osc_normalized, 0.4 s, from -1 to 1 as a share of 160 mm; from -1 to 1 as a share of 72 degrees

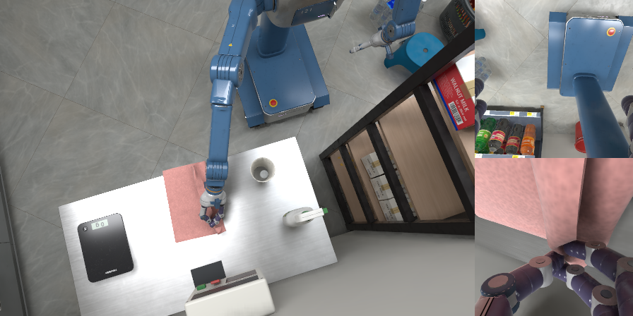R 792 -583 46, 65 -33 -68, 6 92 -39, 0, tips 0 2 144, 12 17 145, -12 2 147. L 307 224 34, -25 0 -97, 0 -100 0, 126, tips 0 75 145, 12 -74 147, -12 -74 147. Camera 832 -490 1396, -17 5 -98, 29 96 0

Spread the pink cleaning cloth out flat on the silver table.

[-0.023, -0.074, -0.011, 0.053, -0.029, -0.067, 1.00, 0.000, 0.000, 0.000, 0.000, 0.000, 0.000, 0.000, 0.000, 0.000, 0.000, 0.000, 0.000, 0.000, 0.000, 0.000, -1.00, 0.000, 0.000, 0.000, 0.000, 0.000, 0.000, 0.000, 0.000, 0.000]
